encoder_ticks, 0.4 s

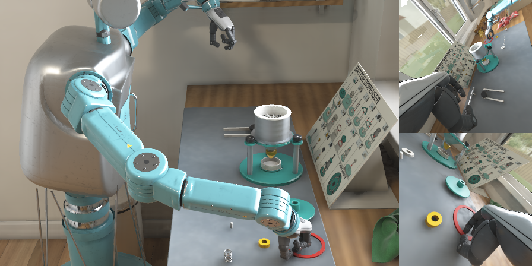R joints 75 54 -60 48 107 -65 -64, 612 -458 6, 0 0 -100, 71 71 0, 0, tips 18 36 106, 19 55 107, 7 44 73. L joints 115 77 -72 120 104 -78 6, 450 288 273, 0 0 -100, -76 64 0, 13, tips 17 -27 106, 17 -67 107, 7 -43 74. Torso joints 200. Base. Camera 448 -1522 865, -4 89 -45, 100 3 -3
2902,2663,1367,2591,3263,1310,1320,0,18,36,106,19,55,107,7,44,73,3360,2929,1232,3411,3236,1162,2118,13,17,-27,106,17,-67,107,7,-43,74,200,0,0,2048

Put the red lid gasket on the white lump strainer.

2940,2683,1323,2618,3280,1304,1344,0,18,39,104,20,51,106,7,44,69,3360,2930,1232,3411,3236,1162,2118,13,17,-27,106,17,-67,107,7,-43,74,200,0,0,2048
